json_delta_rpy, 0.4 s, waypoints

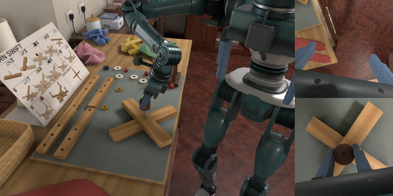R 390 -272 119, 20 -33 -92, -85 -52 0, 36. L 503 97 416, 0 0 -100, 0 100 0, 110. Base. Camera 890 199 645, -59 -54 -59, -67 74 0

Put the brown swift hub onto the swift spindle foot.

{"right": {"position": {"x": 0.7, "y": 0.7, "z": -24.1}, "grip": 0.24}, "base": {"forward": -0.1, "left": 0.1, "turn_left": 0.0}}
